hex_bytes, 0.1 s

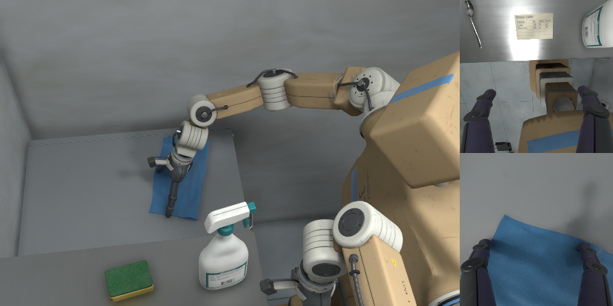R -146 1349 925, -36 93 -9, -24 0 97, 126, tips 0 -80 144, 0 76 146. L 162 966 403, 0 100 0, -14 0 99, 126, tips 0 75 146, 0 -74 147. Camera 2074, 2 78 62, 100 -3 0

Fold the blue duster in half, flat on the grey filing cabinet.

800800800800800800000800813808800800800800800800800800800000800800800800800800
